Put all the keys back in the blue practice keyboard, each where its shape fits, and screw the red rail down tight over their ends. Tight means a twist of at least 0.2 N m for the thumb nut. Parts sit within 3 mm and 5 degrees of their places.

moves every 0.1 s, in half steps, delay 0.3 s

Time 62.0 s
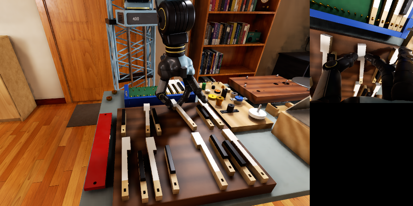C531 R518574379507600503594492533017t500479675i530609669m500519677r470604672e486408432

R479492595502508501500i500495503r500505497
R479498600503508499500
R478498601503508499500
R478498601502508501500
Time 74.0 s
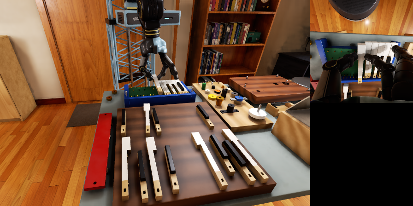C531 R500571433507600503598492517017t500478675i530594676m500518678r470595676e482388448

R503510499
R503504499500502500500
hold
hold
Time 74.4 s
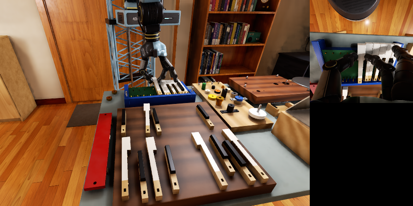C531 R500574433507600503598492517017t500478675i530594676m500518678r470595676e483391445

R502500501
hold
hold
hold
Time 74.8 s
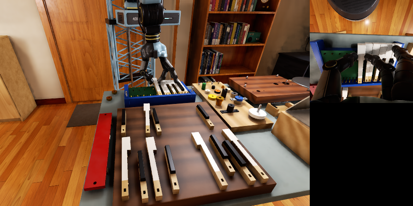C531 R501575433507600503598492516016t500478675i530594676m500518678r470595676e483392444

Rt500507498m500490497
Rt500499500m500499500
Rm500501500
hold
Rt500500499m500501500
Rt500499500i500502499m500501500r500502499
Rt500496500i500504498m500505500r500504498
Rt500496500
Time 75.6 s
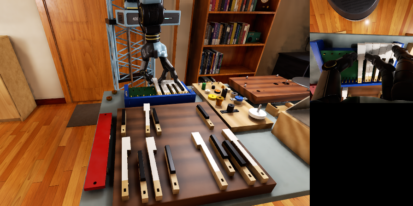C531 R501575433507600503598492516020t500477676i530594676m500520678r470595676e483392444

Rt500497500i500504498r500504498
Rt500499500i500513493r500513493
R500492500i500520488r500520488
R500474500i500518489r500519487
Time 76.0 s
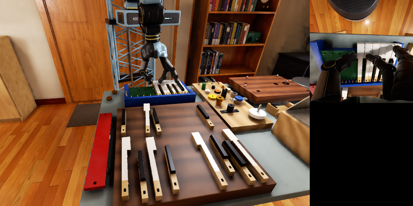C531 R501575433507600503598492516027t500474676i530597675m500524678r470597675e483392444

R500464481i500511492r500513490
R498464450i500508494r500508494
R498474419i500506495r500505496e490492505
R496488399i500505496e491510488
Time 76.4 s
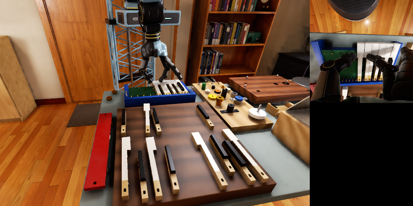C531 R501573433507600503598492516029t500473676i530615664m500525678r470616664e483390446

R499498391e488524474
R495502389r500504497
R495500389
R495500389r500503497
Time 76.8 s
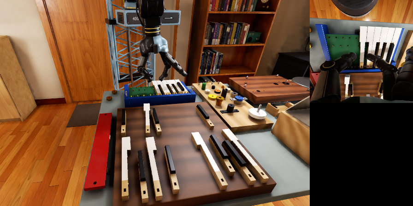C531 R500567418507600503598492516029t500473676i530623658m500525678r470622659e480388448

R498502389
R498502389
R497502390496500500500
R495500389
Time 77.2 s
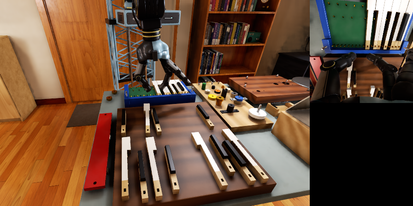C531 R500567394507600504598492516029t500473676i530625657m500525678r470625657e477395441

R495500389
R497500390498498499500
R497502390
R497502390
